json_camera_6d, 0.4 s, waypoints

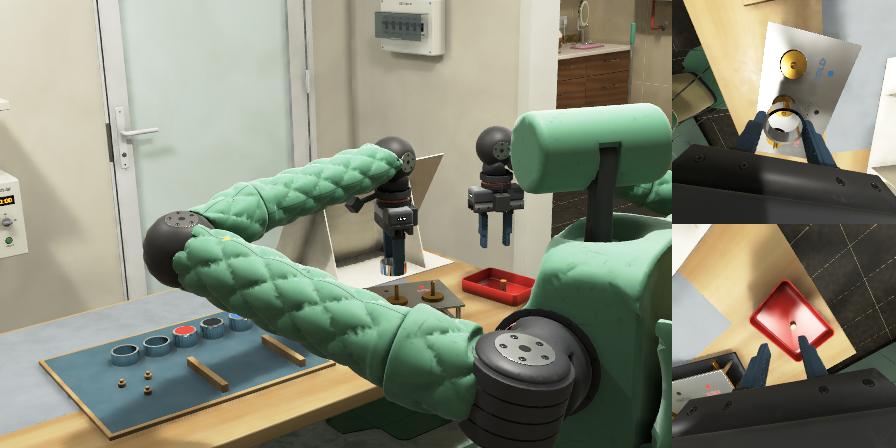R 345 36 1970, 3 96 29, 98 -8 17, 40. L 113 77 1769, 4 96 29, -22 -27 94, 50. Camera 737, -3 -96 -29
{"right": {"position": [0.345, 0.036, 1.970], "rotation": [-0.186, -0.280, 0.942, 0.982, -0.083, 0.170], "gripper": 0.040}, "left": {"position": [0.113, 0.077, 1.769], "rotation": [-0.974, 0.097, -0.203, -0.223, -0.272, 0.936], "gripper": 0.050}}

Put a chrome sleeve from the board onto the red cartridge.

{"right": {"position": [0.345, 0.036, 1.970], "rotation": [-0.186, -0.279, 0.942, 0.982, -0.083, 0.170], "gripper": 0.040}, "left": {"position": [0.185, 0.077, 1.789], "rotation": [-0.974, 0.099, -0.202, -0.222, -0.274, 0.936], "gripper": 0.040}}
